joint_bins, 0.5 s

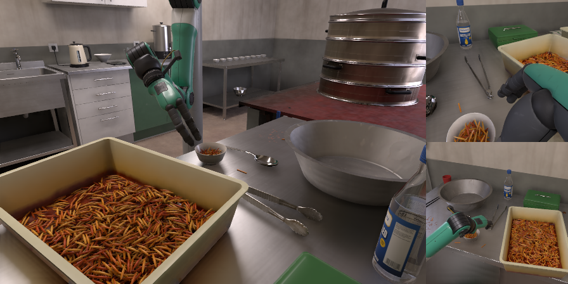R joints 14 7 121 38 -98 2, 571 55 114, -9 49 -87, 98 17 0, 119, tips 21 -13 152, 30 130 154, 6 130 155. Camera 1326 121 390, -92 0 -39, 0 100 1

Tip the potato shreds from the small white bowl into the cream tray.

110 112 120 118 156 125 255 128 128 128 128 128 128 128 128 128
